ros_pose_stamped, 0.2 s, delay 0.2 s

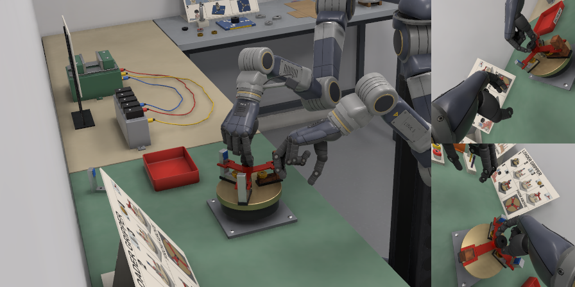R 516 171 1007, 0 0 -100, 70 71 0, 5, tips -1 33 125, 30 61 125, 7 44 70, -10 41 62, -22 40 56. L 469 360 1043, 33 13 -94, -83 51 -22, 46, tips 15 -16 124, 24 -77 125, 6 -77 125, -10 -40 66, -22 -39 60. Base. Camera 921 1373 1673, -24 -87 -44, -95 30 -8
right_pose: {position: {x: 0.5159, y: 0.1707, z: 1.0073}, orientation: {x: -0.381, y: -0.925, z: -0.001, w: 0.000}}
right_gripper: {position: 0.0051}
right_thumb: {thumb_x: -0.0013, thumb_y: 0.0328, thumb_z: 0.1247}
right_index: {index_x: 0.0302, index_y: 0.0613, index_z: 0.1252}
right_middle: {middle_x: 0.0068, middle_y: 0.0445, middle_z: 0.0697}
right_ring: {ring_x: -0.0095, ring_y: 0.0410, ring_z: 0.0623}
right_little: {little_x: -0.0217, little_y: 0.0400, little_z: 0.0559}
left_pose: {position: {x: 0.4691, y: 0.3599, z: 1.0433}, orientation: {x: -0.494, y: 0.851, z: -0.027, w: 0.177}}
left_gripper: {position: 0.0457}
left_thumb: {thumb_x: 0.0150, thumb_y: -0.0163, thumb_z: 0.1244}
left_index: {index_x: 0.0239, index_y: -0.0772, index_z: 0.1252}
left_middle: {middle_x: 0.0058, middle_y: -0.0768, middle_z: 0.1253}
left_ring: {ring_x: -0.0099, ring_y: -0.0403, ring_z: 0.0661}
left_little: {little_x: -0.0215, little_y: -0.0393, little_z: 0.0596}
base: {forward: 0.0000, left: 0.0000, turn_left: 0.000}

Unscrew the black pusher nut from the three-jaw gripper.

right_pose: {position: {x: 0.5163, y: 0.1710, z: 1.0065}, orientation: {x: -0.380, y: -0.925, z: -0.001, w: 0.001}}
right_gripper: {position: 0.0168}
right_thumb: {thumb_x: 0.0060, thumb_y: 0.0241, thumb_z: 0.1245}
right_index: {index_x: 0.0230, index_y: 0.0706, index_z: 0.1252}
right_middle: {middle_x: 0.0067, middle_y: 0.0445, middle_z: 0.0694}
right_ring: {ring_x: -0.0095, ring_y: 0.0410, ring_z: 0.0624}
right_little: {little_x: -0.0215, little_y: 0.0400, little_z: 0.0559}
left_pose: {position: {x: 0.4693, y: 0.3600, z: 1.0431}, orientation: {x: -0.494, y: 0.851, z: -0.027, w: 0.177}}
left_gripper: {position: 0.0459}
left_thumb: {thumb_x: 0.0150, thumb_y: -0.0161, thumb_z: 0.1244}
left_index: {index_x: 0.0238, index_y: -0.0770, index_z: 0.1253}
left_middle: {middle_x: 0.0058, middle_y: -0.0764, middle_z: 0.1249}
left_ring: {ring_x: -0.0099, ring_y: -0.0406, ring_z: 0.0661}
left_little: {little_x: -0.0210, little_y: -0.0392, little_z: 0.0594}
base: {forward: 0.0001, left: 0.0000, turn_left: 0.000}
